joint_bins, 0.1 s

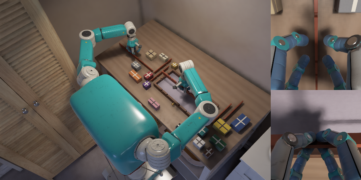R joints 78 16 -66 71 75 -92 22, 492 -9 92, 1 0 -100, 71 70 0, 5, tips 0 -9 123, 10 0 122, 0 10 124, -11 0 122. L joints 57 76 -62 83 -91 80 -116, 481 484 82, 0 0 -100, -71 -71 0, 34, tips 0 24 123, 23 0 123, 0 -23 124, -24 0 123. Torso joints 454. Base. Camera -121 -517 1261, 27 50 -82, 77 -62 -13

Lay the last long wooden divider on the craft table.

123 132 128 152 127 124 146 0 128 128 128 128 128 128 128 128 128 128 128 128 128 128 128 128 128 128 128 67 128 128 128 128 128 128 128 128 128 128 128 128 128 128 128 128
